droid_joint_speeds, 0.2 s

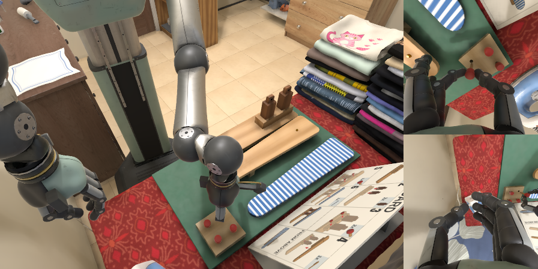R joints 112 25 -123 90 -66 20 54, 585 -172 294, 0 1 -100, -16 99 1, 6, tips 0 -13 145, 23 11 146, 0 11 146, -23 11 146. L joints 36 -8 -24 59 59 -100 110, 621 108 102, 0 0 -100, 81 -59 0, 12, tips 0 15 144, 23 -78 145, 0 -15 146, -23 -78 145. Torso joints 825. Camera 868 -22 730, -61 22 -76, 41 91 -6

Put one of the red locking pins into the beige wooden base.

[0.00, 0.00, 0.00, 0.01, 0.00, 0.00, 0.01, 0.95, 0.000, 0.000, 0.000, 0.000, 0.000, 0.000, 0.000, 0.000, 0.000, 0.000, 0.000, 0.000, -0.23, 0.15, -0.21, 0.50, 0.17, 0.03, -0.05, 1.00, 0.000, 0.000, 0.000, 0.000, 0.000, 0.000, 0.000, 0.000, 0.000, 0.000, 0.000, 0.000, 0.000]
